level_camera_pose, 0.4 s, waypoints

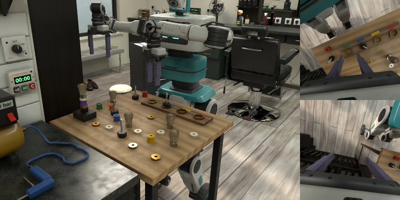R -294 362 1635, 0 100 0, 80 0 -61, 128. L 19 416 1284, 0 100 -1, 55 -1 -83, 54. Base. Camera 542, 0 37 93, 100 0 0
R426590659500600500580500439128 L505604571500600499555499417054 B500500500

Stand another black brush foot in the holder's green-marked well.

R426591659500600500580500439128 L486604588500600500529500404054
